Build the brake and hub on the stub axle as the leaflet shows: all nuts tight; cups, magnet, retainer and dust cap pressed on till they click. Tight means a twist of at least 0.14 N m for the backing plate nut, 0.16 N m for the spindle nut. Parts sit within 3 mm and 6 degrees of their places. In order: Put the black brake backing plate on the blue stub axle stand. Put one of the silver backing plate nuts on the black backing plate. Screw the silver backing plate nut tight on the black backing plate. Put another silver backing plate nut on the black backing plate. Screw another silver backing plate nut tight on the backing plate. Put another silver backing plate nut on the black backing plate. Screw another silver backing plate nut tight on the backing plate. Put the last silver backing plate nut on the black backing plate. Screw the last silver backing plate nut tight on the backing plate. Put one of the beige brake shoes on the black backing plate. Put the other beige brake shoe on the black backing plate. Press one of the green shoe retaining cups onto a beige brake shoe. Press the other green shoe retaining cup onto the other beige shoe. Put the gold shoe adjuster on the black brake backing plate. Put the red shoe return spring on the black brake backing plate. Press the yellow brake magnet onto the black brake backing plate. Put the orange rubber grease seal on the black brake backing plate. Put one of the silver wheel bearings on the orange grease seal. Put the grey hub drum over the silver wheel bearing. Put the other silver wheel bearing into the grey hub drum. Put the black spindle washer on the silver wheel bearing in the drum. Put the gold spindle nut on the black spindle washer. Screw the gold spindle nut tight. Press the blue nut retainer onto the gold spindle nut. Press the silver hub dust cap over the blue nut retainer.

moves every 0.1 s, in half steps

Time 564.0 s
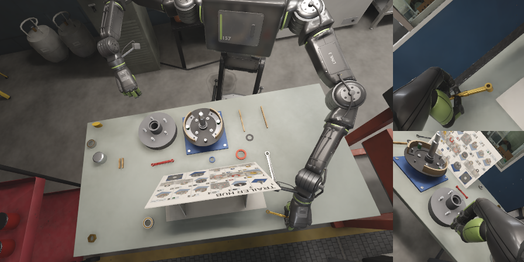C565 R410682385500600500541500409000t515550621i523547624m505547623r490542557l478541552e402623480 L560719254490599498504503600000t515462605i519447608m507456563r490457556l478459552e602646343

L501528502
L501524502t505484491i504517488l500499499
L501514502t501494497i501507496l500499500
Lt500501500i500499500l500500501
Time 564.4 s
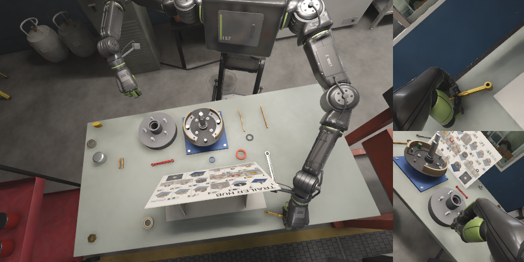C565 R410682385500600500541500409000t515550621i523547624m505547623r490542557l478541552e402623480 L560724254490599498504503600000t516463605i519447608m507456563r490457556l478458551e599649344

Lt500503500i500497500l500501501
Lt500505501i500496499
Lt500511502i498487499m500501505r500501502l500500501
Lt501511502i498487499m500501507r500502506l501502505
